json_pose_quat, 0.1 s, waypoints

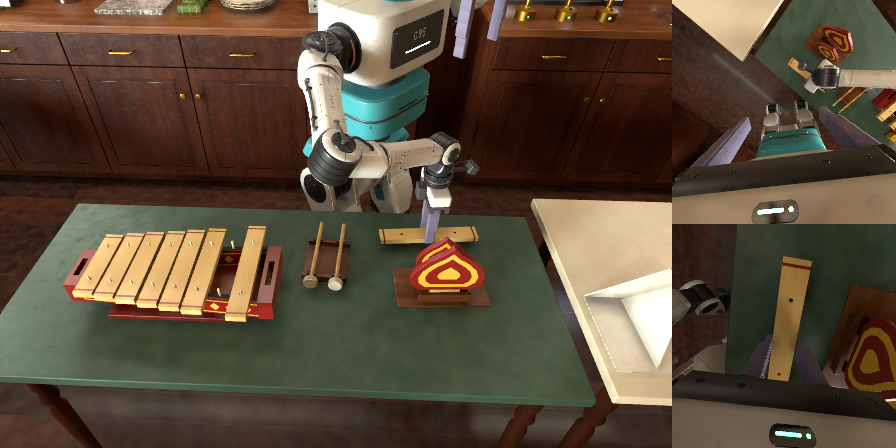R 351 -153 36, 0 0 -100, 73 -69 0, 41. L 305 -5 481, 0 0 -100, 0 -100 0, 128. Base. Camera 789 -952 871, -51 53 -68, 72 70 0
{"right": {"position": [0.351, -0.153, 0.036], "rotation": [0.000, 0.918, 0.396, 0.001], "gripper": 0.041}, "left": {"position": [0.305, -0.005, 0.481], "rotation": [0.000, 1.000, 0.001, 0.000], "gripper": 0.128}, "base": [0.000, 0.000, 0.000]}

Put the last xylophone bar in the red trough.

{"right": {"position": [0.352, -0.154, 0.061], "rotation": [0.000, 0.919, 0.395, 0.001], "gripper": 0.031}, "base": [0.001, 0.000, -0.001]}
